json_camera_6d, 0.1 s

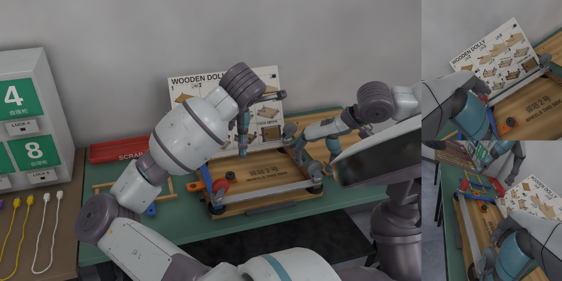R 313 68 1020, 3 83 56, -88 -24 41, 63, tips 21 16 153, 30 100 155, 6 100 155. L 70 -7 988, 3 82 57, 25 55 -80, 119, tips 21 14 152, 30 -130 154, 6 -130 154. Base. Camera 771, -3 -82 -57
{"right": {"position": [0.313, 0.068, 1.020], "rotation": [-0.479, 0.506, -0.718, -0.877, -0.245, 0.413], "gripper": 0.063, "thumb": [0.021, 0.016, 0.153], "index": [0.030, 0.100, 0.155], "middle": [0.006, 0.100, 0.155]}, "left": {"position": [0.070, -0.007, 0.988], "rotation": [0.969, -0.162, 0.189, 0.247, 0.546, -0.800], "gripper": 0.119, "thumb": [0.021, 0.014, 0.152], "index": [0.030, -0.130, 0.154], "middle": [0.006, -0.130, 0.154]}, "base": [0.000, 0.000, 0.000]}

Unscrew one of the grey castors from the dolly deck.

{"right": {"position": [0.313, 0.068, 1.021], "rotation": [-0.738, 0.399, -0.543, -0.674, -0.403, 0.620], "gripper": 0.064, "thumb": [0.021, 0.017, 0.153], "index": [0.030, 0.100, 0.155], "middle": [0.006, 0.099, 0.155]}, "left": {"position": [0.070, -0.007, 0.988], "rotation": [0.969, -0.162, 0.189, 0.248, 0.546, -0.800], "gripper": 0.119, "thumb": [0.021, 0.014, 0.152], "index": [0.030, -0.130, 0.154], "middle": [0.006, -0.130, 0.154]}, "base": [0.000, 0.000, 0.000]}
